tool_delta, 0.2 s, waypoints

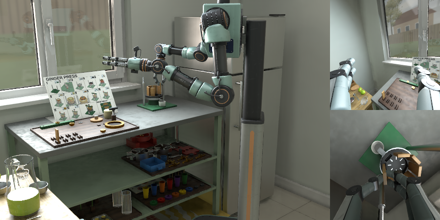R -38 486 2545, -3 100 1, -99 -3 13, 2, tips 0 -10 145, 12 9 147, -12 9 146. L -254 231 1767, -96 -8 25, 23 18 96, 126, tips 0 75 145, 12 -74 147, -12 -74 147. Base. Camera 650, 0 26 97, 100 1 0

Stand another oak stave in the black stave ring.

R500503505499501501498t500519490i500483492m500485492 L500500500500500500500 B500500500
